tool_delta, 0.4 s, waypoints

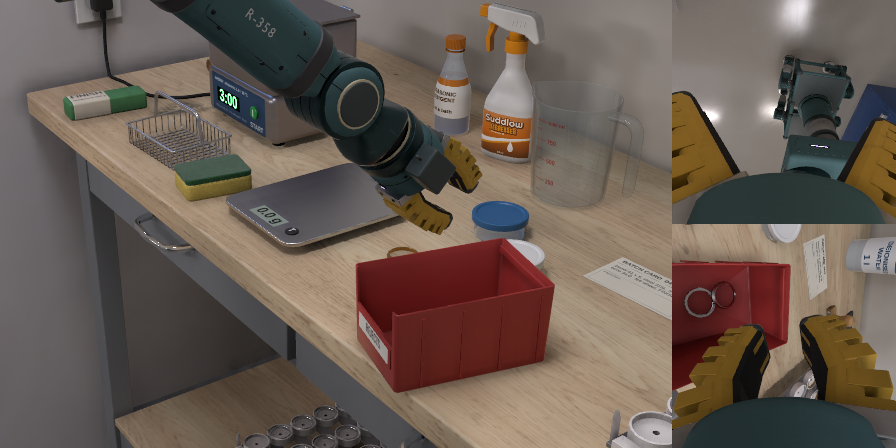R 112 469 990, 58 70 41, 58 -71 41, 26. L -305 302 1153, 0 100 0, 57 0 -82, 87. Camera 1551, 0 45 89, 100 0 0

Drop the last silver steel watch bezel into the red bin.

R522520443500499499561 L500500500500500500501
